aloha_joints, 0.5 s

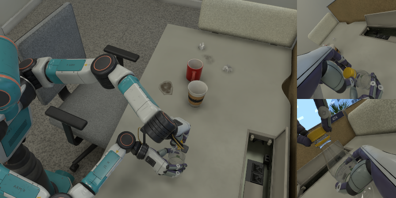R joints 76 7 -78 84 -8 -78 158, 721 111 100, 76 55 -34, 59 -81 0, 50, tips 16 11 123, 21 74 123, 4 77 122, -12 77 120, -28 76 107. L joints 119 8 -101 52 74 -108 107, 704 109 219, 0 0 -100, -34 -94 0, 23, tips 16 -27 122, 24 -65 123, 6 -66 123, -8 -29 65, -17 -31 57. Torso joints 229. Camera 772 -474 1106, -20 63 -75, 95 31 1
[2.082, 0.132, -1.760, 0.907, 1.292, -1.880, 1.861, 0.25, 0.016, -0.027, 0.122, 0.024, -0.065, 0.123, 0.006, -0.066, 0.123, -0.008, -0.029, 0.065, -0.017, -0.031, 0.057, 1.328, 0.121, -1.359, 1.472, -0.139, -1.369, 2.759, 0.53, 0.016, 0.011, 0.123, 0.021, 0.074, 0.123, 0.004, 0.077, 0.122, -0.012, 0.077, 0.120, -0.028, 0.076, 0.107, 0.229]

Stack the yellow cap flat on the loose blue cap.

[2.072, 0.093, -1.760, 0.830, 1.294, -1.918, 1.893, 0.10, 0.018, -0.047, 0.114, 0.022, -0.052, 0.120, 0.006, -0.055, 0.119, -0.008, -0.029, 0.062, -0.017, -0.031, 0.057, 1.327, 0.120, -1.360, 1.468, -0.140, -1.366, 2.762, 0.37, 0.015, 0.033, 0.118, 0.021, 0.057, 0.120, 0.005, 0.076, 0.122, -0.012, 0.073, 0.119, -0.029, 0.072, 0.108, 0.229]
